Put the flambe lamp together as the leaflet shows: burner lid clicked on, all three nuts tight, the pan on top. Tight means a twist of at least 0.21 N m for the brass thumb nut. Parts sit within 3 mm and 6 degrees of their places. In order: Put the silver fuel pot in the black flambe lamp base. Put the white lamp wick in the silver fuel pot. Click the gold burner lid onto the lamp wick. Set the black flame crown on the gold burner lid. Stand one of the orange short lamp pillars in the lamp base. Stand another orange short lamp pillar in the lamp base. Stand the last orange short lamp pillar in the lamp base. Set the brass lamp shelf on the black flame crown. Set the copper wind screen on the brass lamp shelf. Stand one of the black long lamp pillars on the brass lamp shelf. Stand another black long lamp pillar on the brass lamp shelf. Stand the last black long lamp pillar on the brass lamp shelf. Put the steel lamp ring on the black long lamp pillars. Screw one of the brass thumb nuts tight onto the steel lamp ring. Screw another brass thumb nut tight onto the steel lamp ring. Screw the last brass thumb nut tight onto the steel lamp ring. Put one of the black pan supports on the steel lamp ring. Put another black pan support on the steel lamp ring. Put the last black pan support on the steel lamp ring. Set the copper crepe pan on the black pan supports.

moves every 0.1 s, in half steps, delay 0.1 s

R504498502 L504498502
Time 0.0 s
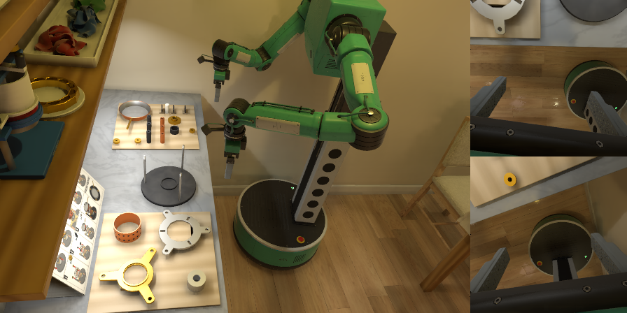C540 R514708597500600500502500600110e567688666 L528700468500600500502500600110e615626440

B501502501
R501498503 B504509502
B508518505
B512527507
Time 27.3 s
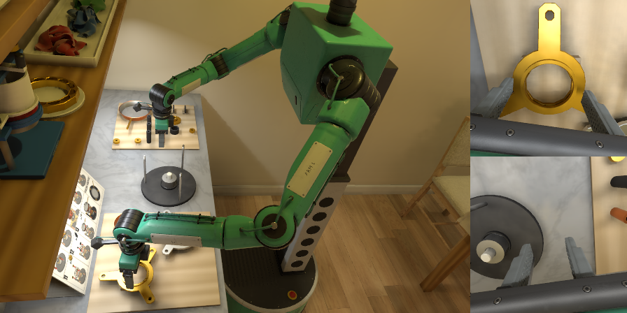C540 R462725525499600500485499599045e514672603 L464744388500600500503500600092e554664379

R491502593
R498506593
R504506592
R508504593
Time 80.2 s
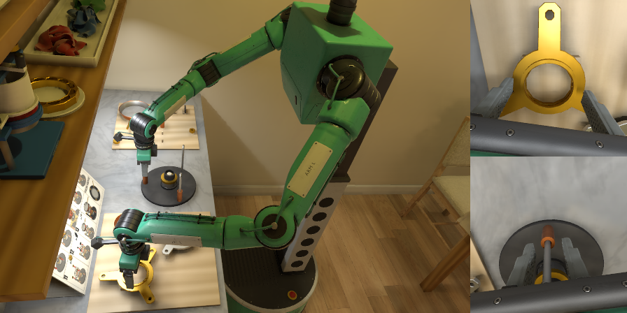C540 R452737489500600500485500599036e501666567 L464743388500600500503500600092e554664379

R502486501
R500474503
R500462503
R503448502
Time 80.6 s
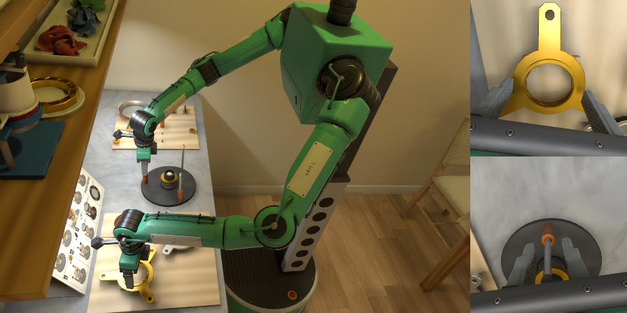C540 R452732488500600500485500599036e500665568 L464744388500600500503500600092e554664379

R505434504
R504424505e479472512
R501416508
R502424524
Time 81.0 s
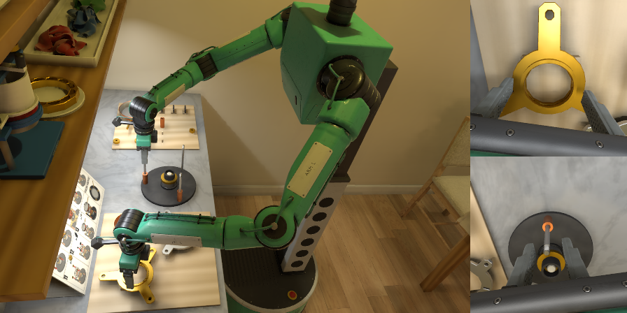C540 R452714490499600500484500599036e496660572 L464744388500600500503500600092e554664379

R502446554
R505472578
R509492589
R511500590
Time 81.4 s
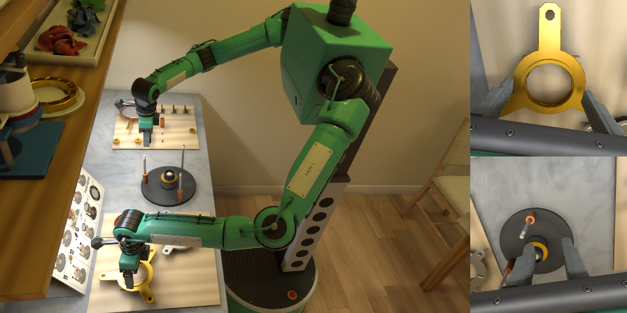C540 R453709504500600500485500599036e497658587 L464743388500600500503500600092e554664379

R505500591e514492575
R505500591
R507502592
R505504594
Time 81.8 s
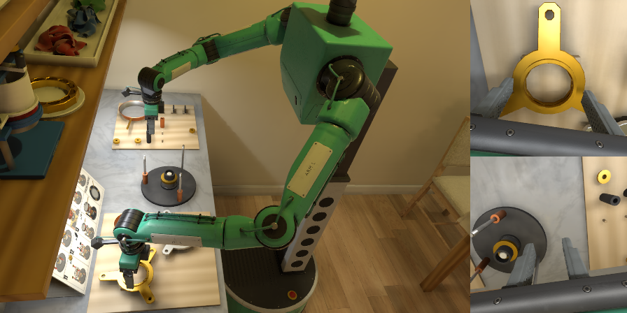C540 R454710523500600500485500599036e502657604 L464744388500600500503500600092e554665379

R503500594
R504500592
R507500592
R507500592e531478563
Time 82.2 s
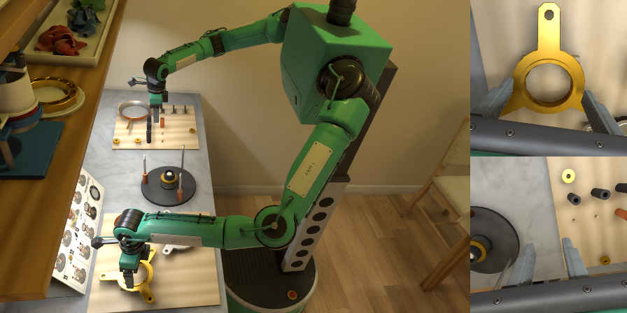C540 R455710546500600500485500599036e509655620 L464743388500600500503500600092e554665379

R507504592
R505512591
R503522587
R501532583
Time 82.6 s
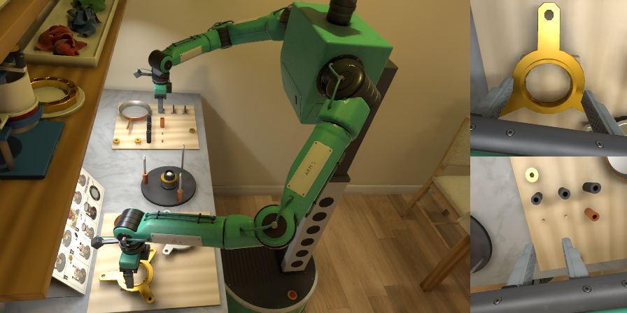C540 R455713563500600500485500599036e518650633 L464743388500600500503500600092e554664379

R500542577
R498552570
R495562564
R496566549
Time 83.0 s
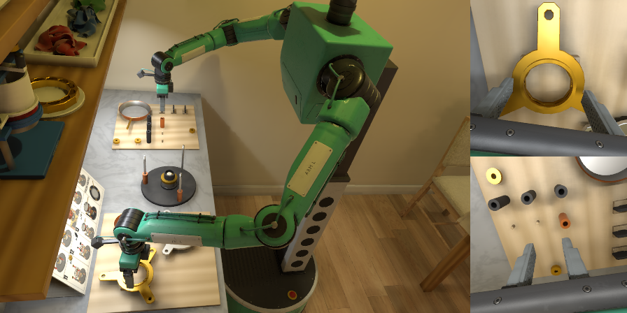C540 R454727580500600500485500599036e524650639 L464743388500600500503500600092e554664379

R501564533e504514495
R501556518
R501544508
R502534501
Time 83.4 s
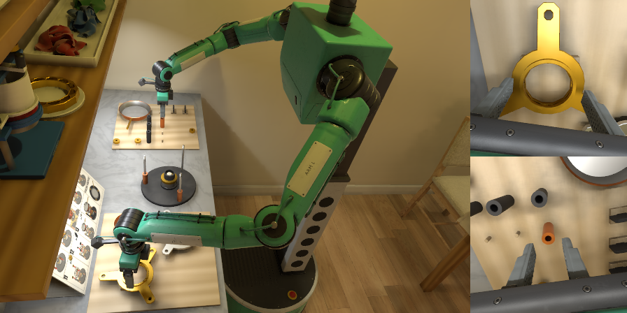C540 R454738584500600500485500599036e525654638 L464743388500600500503500600092e554665379

R503526500
R502522501
R502518501
R502510501
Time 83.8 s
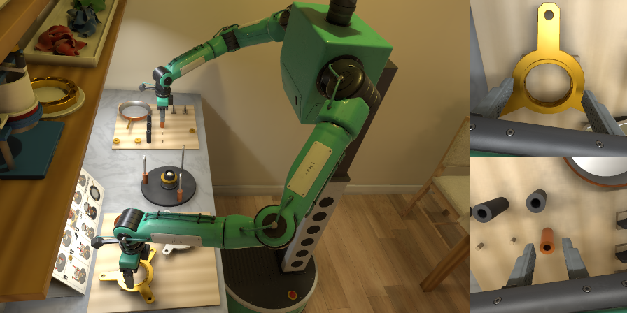C540 R454743584500600500485500599036e525656636 L464743388500600500503500600092e554664379

hold
R501498498
hold
hold
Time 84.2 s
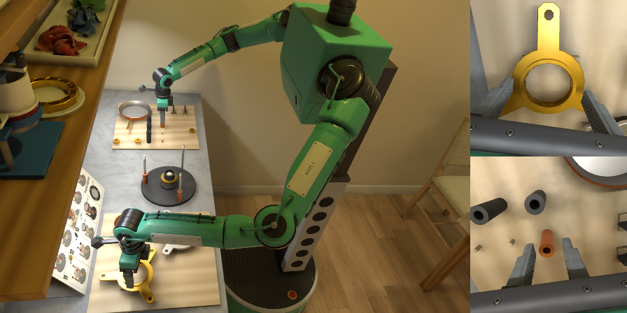C540 R454744584500600500485500599036e525656636 L464743388500600500503500600092e554664379

hold
hold
R501498498
R502498497
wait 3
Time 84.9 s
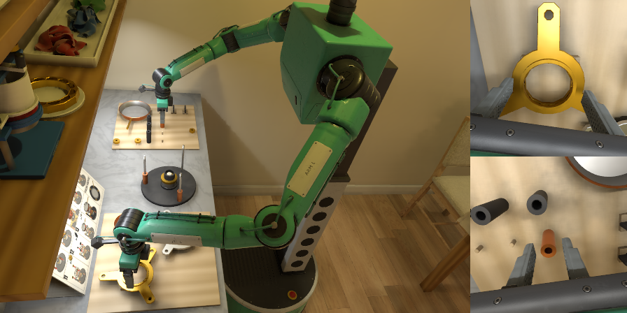C540 R454744584500600500485500599036e525656635 L464743388500600500503500600092e554664379

R502498501500500500495
hold
R503498500500500500495
R503498500
R503498500502500501495
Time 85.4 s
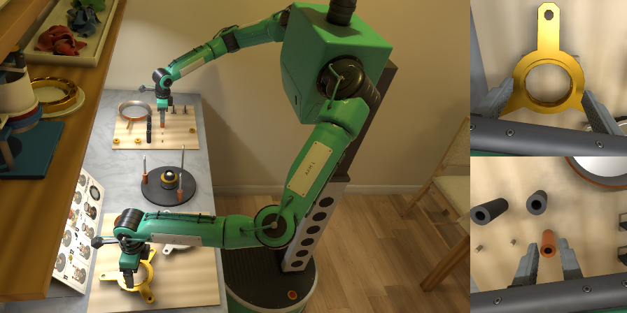C540 R454744584500600500485500599027e525656635 L464743388500600500503500600092e554664379

hold
R502498501500500500495
hold
R500498500500500500495
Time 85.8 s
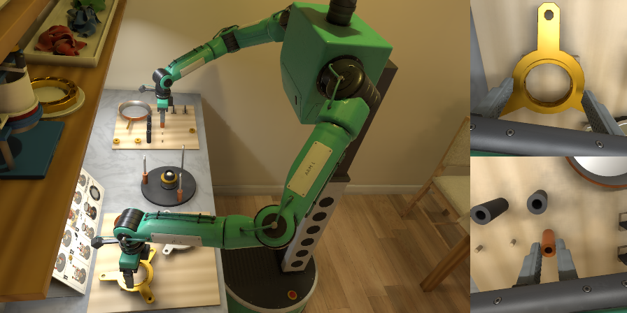C540 R454744584500600500485500599020e525656635 L464743388500600500503500600092e554664379

hold
R503498500500500500495
hold
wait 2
R502492501
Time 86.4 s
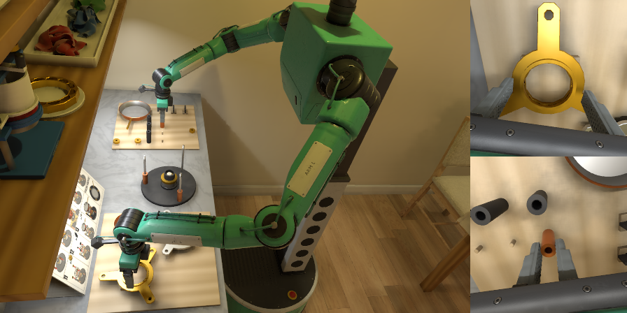C540 R454744584500600500485500599019e525656635 L464743388500600500503500600092e554664379

R502482501
R501468498
R501456498
R503444500
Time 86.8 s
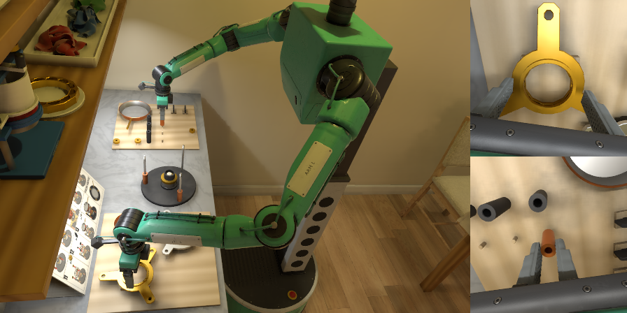C540 R454736584500600500485500599019e525654637 L464743388500600500503500600092e554664379

R503432500
R503420500
R503412500e494464518
R506410492
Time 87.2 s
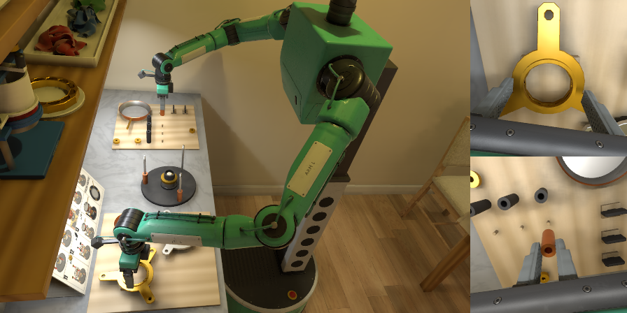C540 R454721583500600500485500599019e525647642 L464743388500600500503500600092e554665379

R509412482
R516420465
R524432451
R532452437
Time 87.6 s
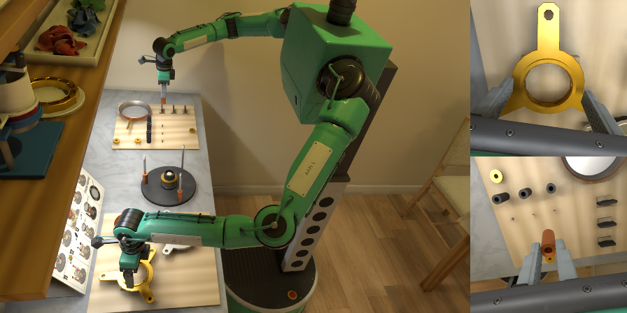C540 R458703575500600500485500599019e523643642 L464743388500600500503500600092e554665379

R536468427
R537484420
R536496417
R536500417e469522457
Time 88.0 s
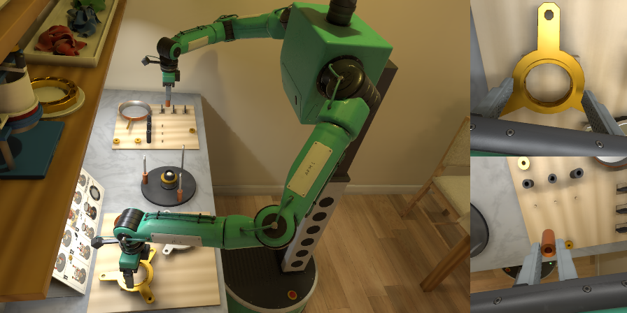C540 R464700559500600500485500599019e518647636 L464743388500600500503500600092e554665379

R538498419
R539496417
R539498417
R539498417
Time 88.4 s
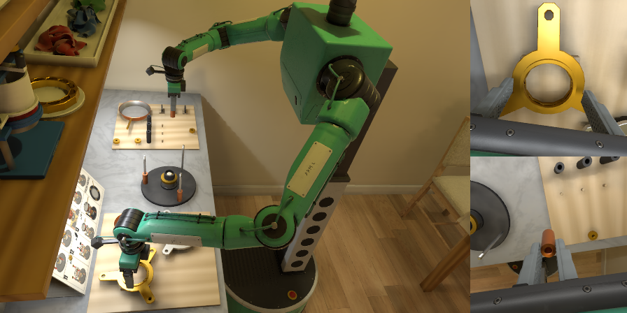C540 R472700541500600500485500599019e512653625 L464743388500600500503500600092e554665379

R537498416
R537496416
R539498417
R535498426
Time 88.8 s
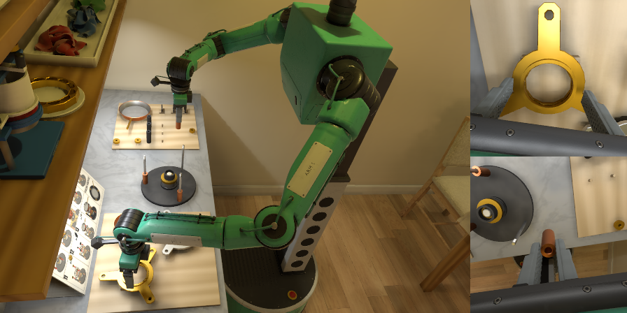C540 R480700522500600500485500599019e506659611 L464743388500600500503500600092e554665379

R529500437e483512445
R523506452
R517512467
R512516484
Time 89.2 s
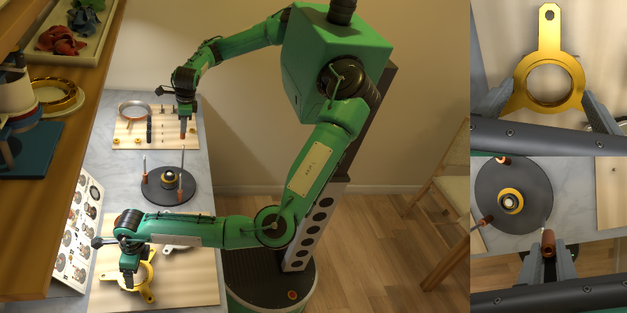C540 R485702510500600501485499599019e504661601 L464744388500600500503500600092e554664379

R508516493
R506516499
R503512502499500502500
hold
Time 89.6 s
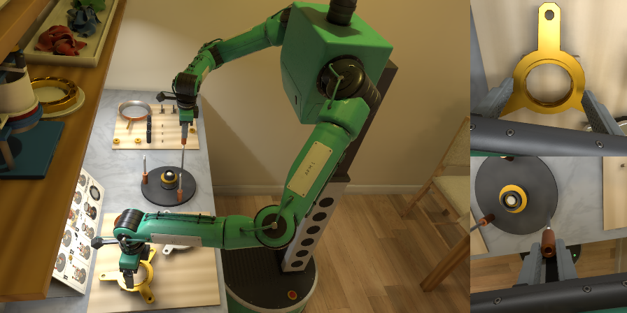C540 R486705510500600500485500599019e505663600 L464744388500600500503500600092e554664379

hold
hold
R502500501
hold
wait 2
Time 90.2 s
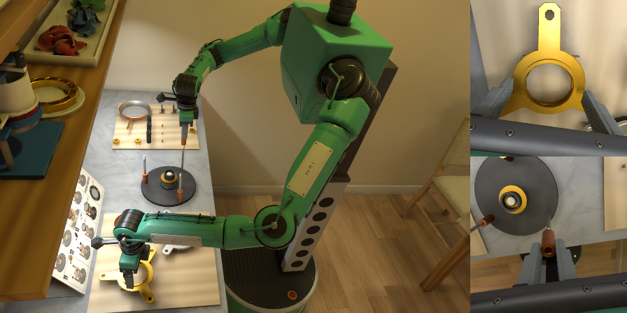C540 R486705510499600500485500599019e505663600 L464743388500600500503500600092e554664379

R503500502
R503504502
R502504501
R502504501
R504506501
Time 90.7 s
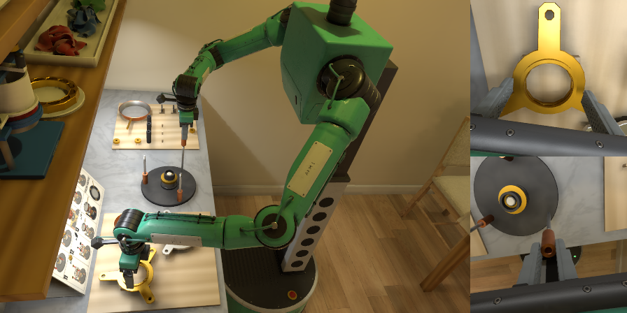C540 R486707510499600500485500599019e505664600 L464743388500600500503500600092e554664379

R504506501
R502508501
R502512501
R502510501
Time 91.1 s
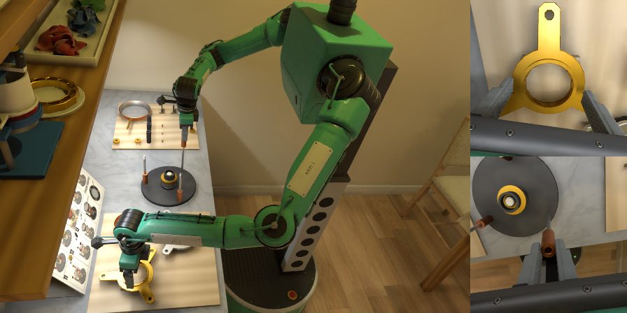C540 R486709510499600500485500599019e506665600 L464743388500600500503500600092e554664379

R502508501
R503512502
R503516502
R502520501
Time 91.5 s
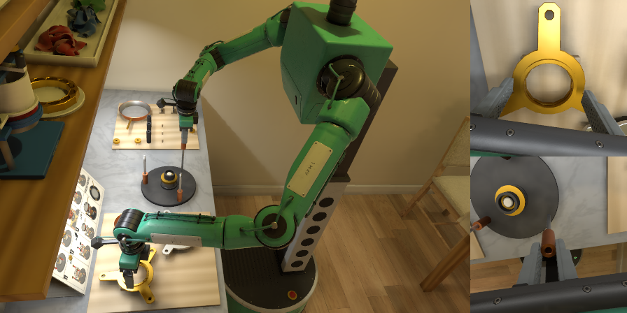C540 R486713510499600500485500599019e507666600 L464743388500600500503500600092e554664379

R502522501
R502524501
R502526501
R503528502
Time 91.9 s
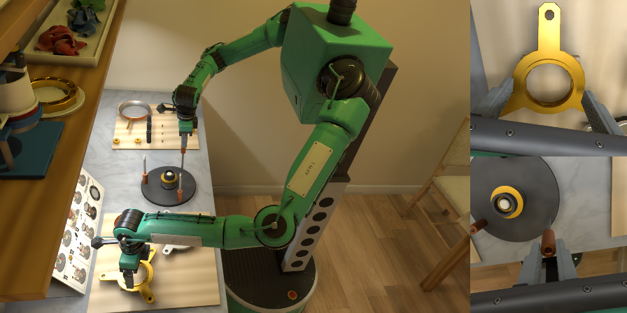C540 R486719510500600500485500599019e508667600 L464743388500600500503500600092e554664379

R503530502
R503532502
R502532501
R503532500e501506496
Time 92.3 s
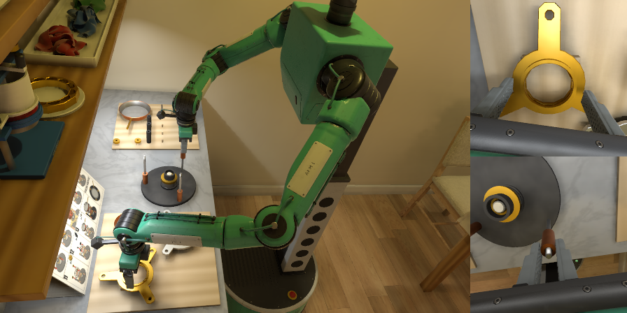C540 R486726510500600500485500599019e510670600 L464743388500600500503500600092e554664379

R503530500
R503528500
R503526500
R504524501
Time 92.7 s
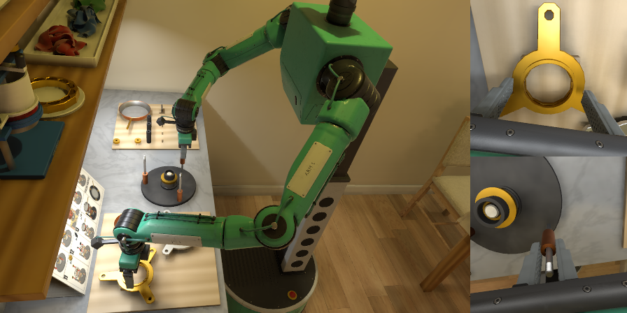C540 R486732510499600500485500599019e511671599 L464743388500600500503500600092e554665379

R503522502
R502518501
R502514501
R502510501
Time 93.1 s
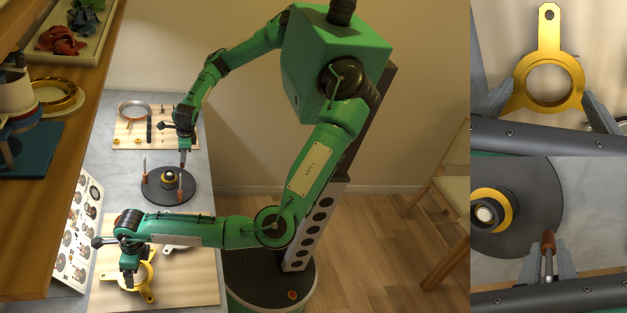C540 R486736510499600500485500599019e512673599 L464743388500600500503500600092e554665379

R502506501
hold
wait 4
R502498504
hold
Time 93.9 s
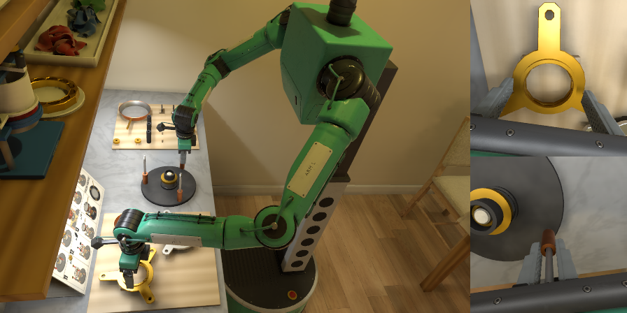C540 R486737510499600500485500599019e513673599 L464743388500600500503500600092e554665379

hold
hold
R502500501500500500517
hold
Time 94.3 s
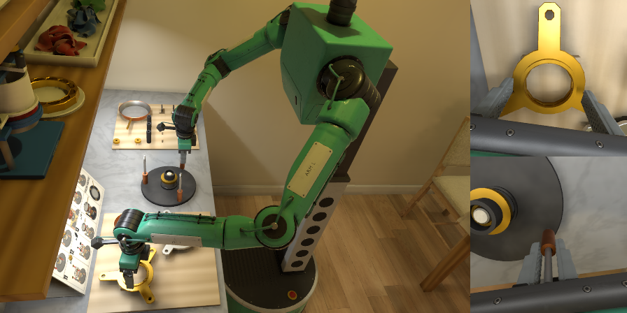C540 R486737510500600500485500599032e513673599 L464743388500600500503500600092e554665379

hold
hold
R502494504
R502486504
R500476503
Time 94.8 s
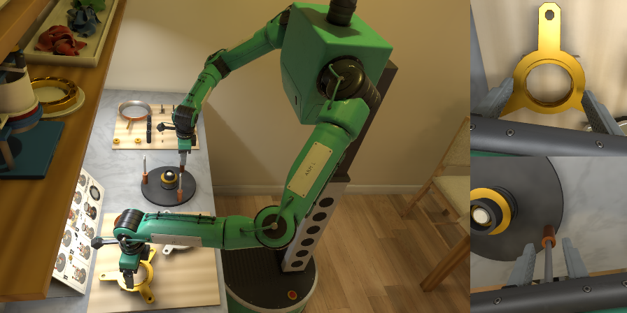C540 R486737510500600500485500599036e513673599 L464744388500600500503500600092e554665379

R502462504
R503446502
R502432501
R500422503e478472503
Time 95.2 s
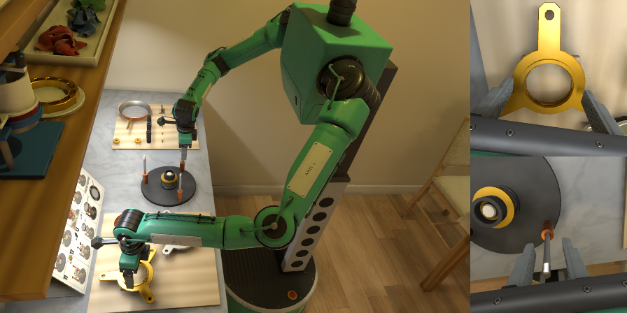C540 R486727510499600500485500599036e510670600 L464743388500600500503500600092e554665379

R497412508
R482426521
R461460546
R445488561
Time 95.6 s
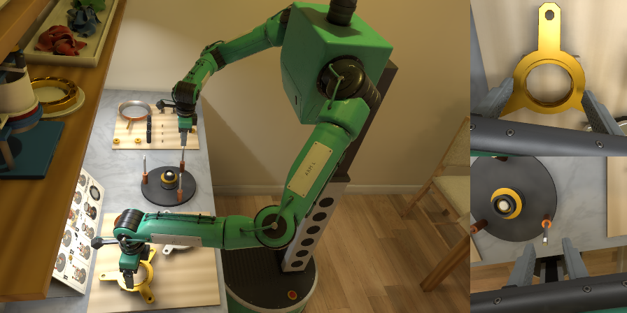C540 R483711513499600500485500599036e507663605 L464744388500600500503500600092e554664379

R437502568
R436506567
R437506565
R437504565e499476529
